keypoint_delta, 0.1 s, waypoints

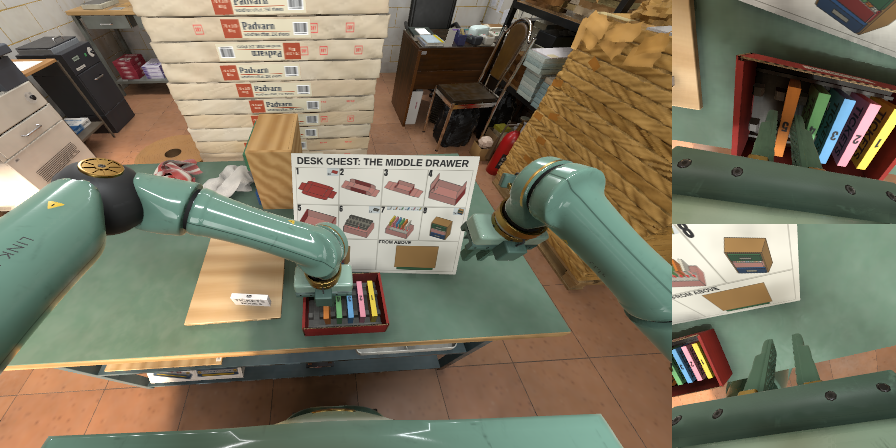R 279 424 273, -2 98 17, 100 1 1, 20. L -24 546 227, 0 100 -1, 100 0 3, 17. Base. Head -2 50. Camera 589, 0 77 64, 100 0 0

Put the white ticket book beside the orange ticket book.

R500500500 L496473501505500499496500499 B500500500 E501499
